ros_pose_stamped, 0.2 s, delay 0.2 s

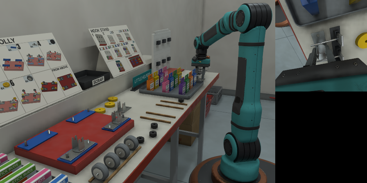R 370 -455 29, 0 0 -100, 100 -4 0, 29. Base. Camera 38 1196 447, 41 -86 -30, -90 -43 -2
pose: {position: {x: 0.3697, y: -0.4545, z: 0.0286}, orientation: {x: -0.720, y: -0.694, z: 0.002, w: 0.001}}
gripper: {position: 0.0288}
base: {forward: 0.0000, left: 0.0000, turn_left: 0.000}

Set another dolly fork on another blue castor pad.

pose: {position: {x: 0.3500, y: -0.4448, z: 0.0403}, orientation: {x: -0.720, y: -0.694, z: 0.001, w: 0.000}}
gripper: {position: 0.0168}
